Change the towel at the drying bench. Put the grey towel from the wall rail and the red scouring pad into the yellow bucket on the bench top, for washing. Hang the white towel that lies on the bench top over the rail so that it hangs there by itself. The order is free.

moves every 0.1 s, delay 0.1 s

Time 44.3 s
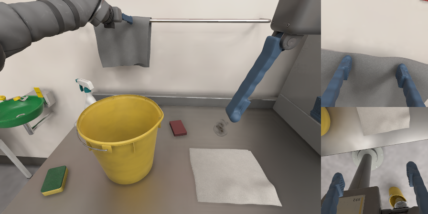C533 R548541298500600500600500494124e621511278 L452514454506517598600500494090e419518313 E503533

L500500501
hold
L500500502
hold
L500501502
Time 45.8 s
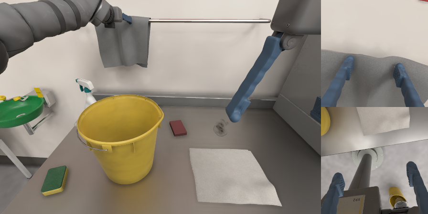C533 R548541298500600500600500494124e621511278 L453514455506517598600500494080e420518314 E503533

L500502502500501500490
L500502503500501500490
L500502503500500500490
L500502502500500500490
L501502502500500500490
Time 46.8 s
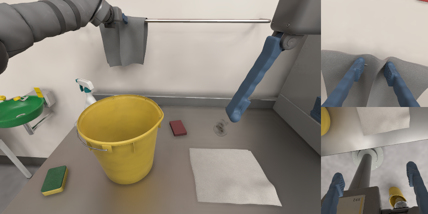C533 R548541298500600500600500494124e622511278 L453514455506517598600500494036e420518314 E503533

L500502502500500500490
L500502502500500500490
L500501502500500500490
L500501502500500500490
L500501501500500500495
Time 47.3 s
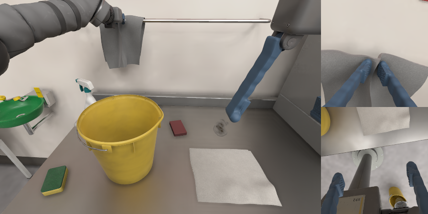C533 R548541298500600500600500494124e621511278 L452514455506517598600500494012e420519314 E503533

L500501502
hold
hold
hold
hold
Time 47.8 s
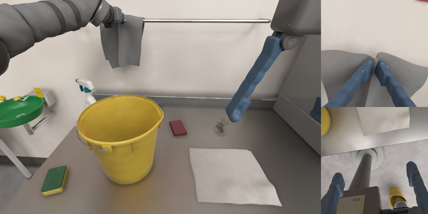C533 R548541298500600500600500494124e621511278 L452514455506517598600500494006e420519314 E503533

hold
hold
hold
hold
hold
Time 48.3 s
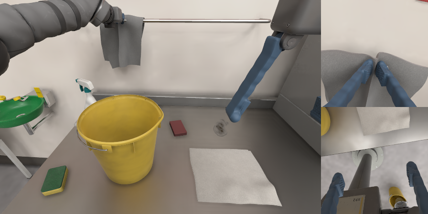C533 R548541298500600500600500494124e621511278 L452514455506517598600500494006e420519314 E503533

L500501501
hold
L501502502499500500495
hold
hold
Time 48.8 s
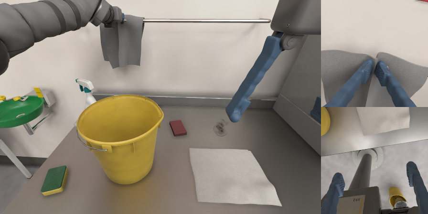C533 R548541298500600500600500494124e621511278 L452514455506517598600500494006e420519314 E503533

L501503502500501500500
L501504502
hold
L501502500
L500498494499500500500
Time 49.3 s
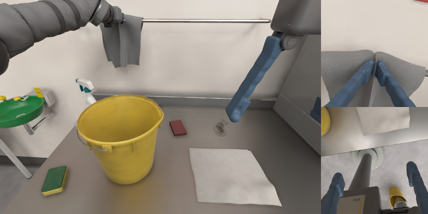C533 R548541298500600500600500494124e622511278 L452514455506517598600500494002e420519314 E503533

L499491484498500500500
L498480467497500500500
L500472450495501501500
L502473439495501501500
L505478434494501501500
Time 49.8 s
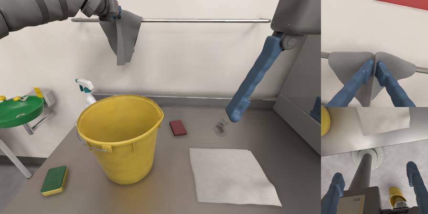C533 R548541298500600500600500494124e622511277 L452508443507520598600500493002e413512308 E503533

L508486431495501501500e468470456
L511492430495502500500e471473456
L514498429495502500500
L514501430495502500500
L515502430495502501500e474492468
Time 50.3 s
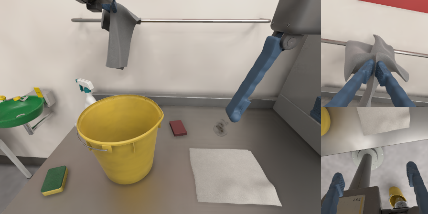C533 R548541298500600500600500494124e621511278 L456503415509526596600500491002e400500290 E503533

L515502430496502501500e475497472
L515502430496502501500e476502476
L515501430496502500500
L516502430496502500500e482501478
L515505432495502500500e485501481
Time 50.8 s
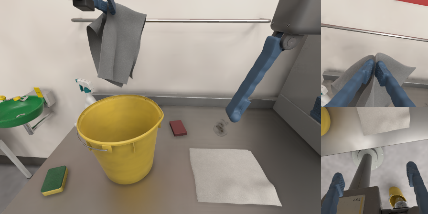C533 R548541298500600500600500494124e622511278 L463503385511530595599500488002e389498277 E503533

L514517439493502501500e487506490
L511531450492502501500e489509497
L508547468490501502500
L504558485490500502500
L502564496489500502500
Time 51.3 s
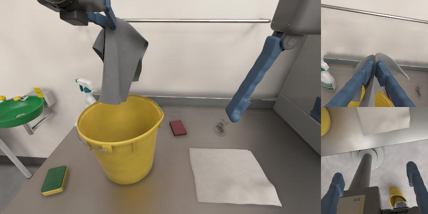C533 R548541298500600500600500494124e622511278 L468514363513539591599500486002e383501273 E503533

L501566501489500501500
L500566501487500501500e499513516
L500566500485500502500e502511516
L500566499482500503500e504510517
L500566498480500503500e506511520
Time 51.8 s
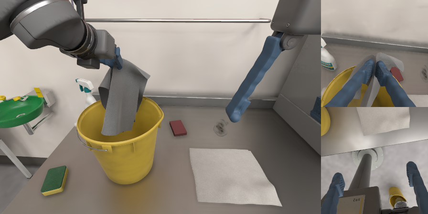C533 R548541298500600500600500494124e621511277 L468542363511555583599500486002e382506279 E503533

L500566498480500503500e507512521
L500565498480500503500e508513522
L500566498479500503500e509514523
L500565498479501503500e510515524
L500563497480501503500
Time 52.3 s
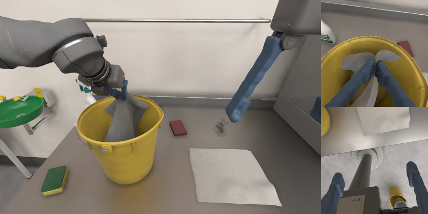C533 R548541298500600500600500494124e621511278 L468570363508577563599500486002e385511288 E503533

L499558497482500502500
L499546497485500502500
L499532499489500501500
L500517499
hold
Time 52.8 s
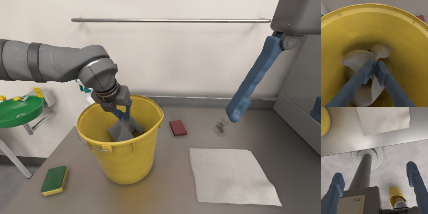C533 R548541298500600500600500494124e621511277 L468590362506590544599500486002e389518297 E503533

hold
L500501500
hold
hold
hold
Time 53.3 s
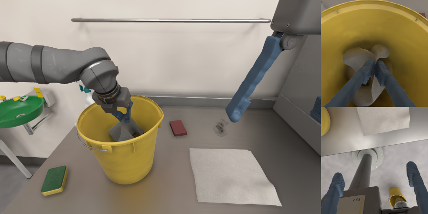C533 R548541298500600500600500494124e621511278 L468591362506590543599500486002e389519298 E503533

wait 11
L500500500500500500540
L500500500500500500540
L500500500500500500540
L500500500500500500540
L500500500500500500540
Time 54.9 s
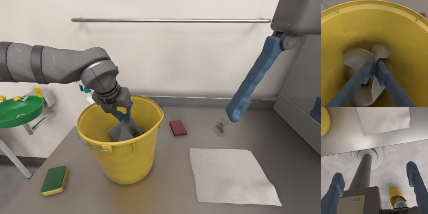C533 R548541298500600500600500494124e621511278 L468591362506590543599500486004e389519298 E503533

L500500500500500500540
L500500500500500500536
hold
hold
hold
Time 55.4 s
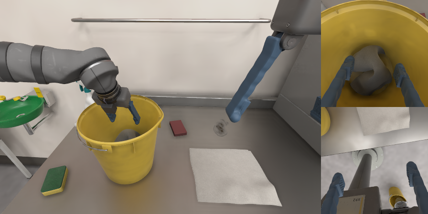C533 R548541298500600500600500494124e621511278 L468591362506590543599500486080e389519298 E503533

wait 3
R499505507501500500481 L500491498501499499500
R497512515502499500500 L499480496502497497500
R494523529503498500500 L499462492504495495500
R492532540504497500500 L497448490506493492500e486485476
R490538548505496501500 L493438492508491489500
R490540551506496501500 L485436496510489487500
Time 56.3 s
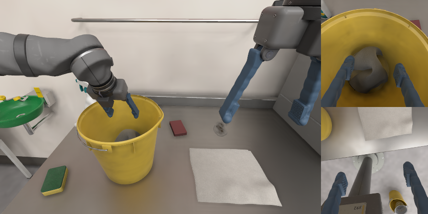C533 R547548306500600503600500496105e621514281 L467581359509588547599495490080e387516293 E503533

R489541552506496501500 L474442503511488486500
R489541552506497500500 L465451509511488486500
R489541553507497500500 L457460516511487485500
R489541553507496501500 L452466520512487485500
R489540553507496501500 L449469522512487485500e468527471
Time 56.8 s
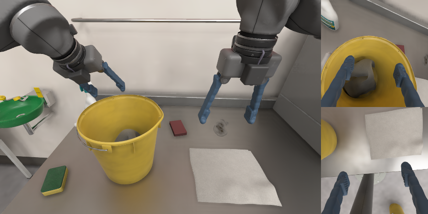C533 R542565327499600510600501501105e617523291 L457558361516577562597476505080e374518280 E503533

R490540552507496501500 L448469523512487485500e471527472
R490540552507496501500 L448470523512487485500e475526474
R490541553507496501500 L447471523512486485500
R489541553507496501500 L448471523512486485500
R489541553507497500500e484529520 L447470522512486485500
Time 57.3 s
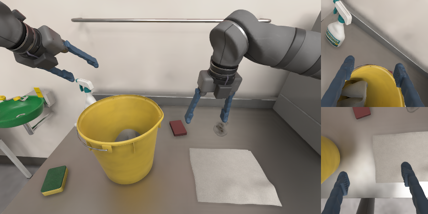C533 R538582349497598518600501508105e613533300 L435545370518561577587453516080e362529268 E503533

R489541553507497500500 L449471521512487485500
R490541553507497500500 L451473520511488486500
R489540553507496501500 L461479516509490489500
R490540553507496501500 L472484512507493493500
R490540553507496501500 L485491507504496496500
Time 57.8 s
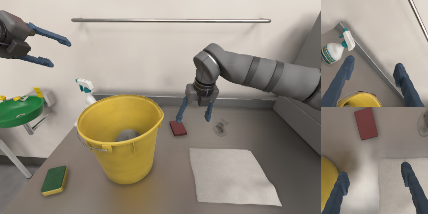C533 R533599371496596526599501512105e605545308 L414533379514545588571433522080e357538262 E503533

R490541552507496501500
R489540551507496501500
R490537548506497501500
R492529539505498500500
R495521528505498500500
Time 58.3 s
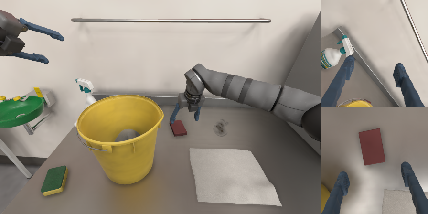C533 R529616393493594533598501518105e594556314 L410531381513541590568430522080e356540261 E503533

R497511516
hold
hold
hold
hold
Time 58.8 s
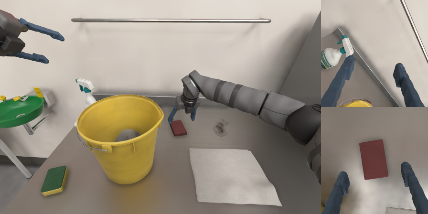C533 R527622400493593537598500520105e590560316 L410531380513541590568430522080e356540261 E503533

R500505503
R499511505
R498521509e490516503
R497529512500501500500
R496535515
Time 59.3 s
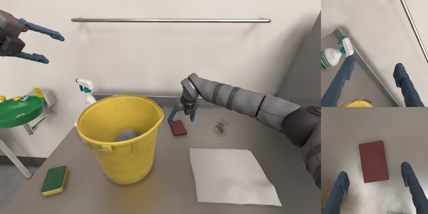C533 R527626402493593537598500520105e589562316 L410531380513541590568430522080e356540261 E503533

R496536516
R497533515
R498529512
R498521509
R499514506
